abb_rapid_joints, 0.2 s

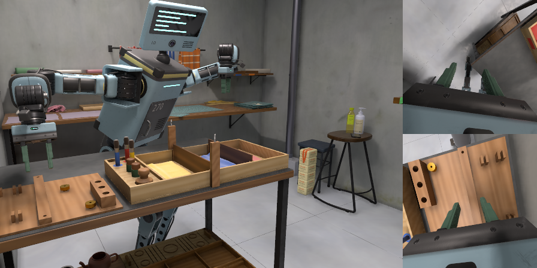R joints 110 128 -89 89 -83 62 -4, 168 -797 105, 30 -22 -93, -59 -81 0, 47. L joints 136 42 -79 117 -67 103 -101, 402 165 258, 0 0 -100, -2 -100 0, 60. Torso joints 387. Base. Camera 927 -1371 377, -39 90 -21, 92 40 -1
T_ROB_R: MoveAbsJ [109.5,127.9,-89.0,88.6,-83.1,62.2,-3.7], vmax, fine, tool0;
T_ROB_R: g_MoveTo 46.7;
T_ROB_L: MoveAbsJ [136.0,41.7,-79.2,117.3,-67.3,103.2,-101.4], vmax, fine, tool0;
T_ROB_L: g_MoveTo 60.1;
Set_torso [386.6];
Set_base [0.0,0.0,0.0];

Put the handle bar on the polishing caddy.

T_ROB_R: MoveAbsJ [112.2,127.0,-97.2,87.7,-84.2,56.2,-4.6], vmax, fine, tool0;
T_ROB_L: MoveAbsJ [135.9,41.8,-79.3,117.4,-67.4,103.1,-101.4], vmax, fine, tool0;
